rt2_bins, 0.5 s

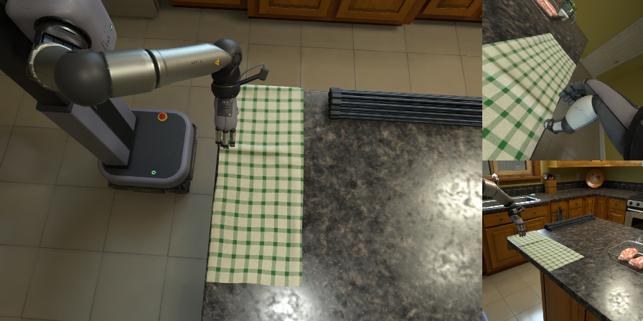R 471 -242 994, 3 -3 -100, -3 -100 3, 50, tips 13 8 104, 17 70 105, 4 71 105, -11 71 103. Camera 519 -581 1767, -2 32 -95, 100 7 0

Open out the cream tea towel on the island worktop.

0 127 125 123 128 128 128 97 128 128 128 128 128 128 128 128 128 128 128 128
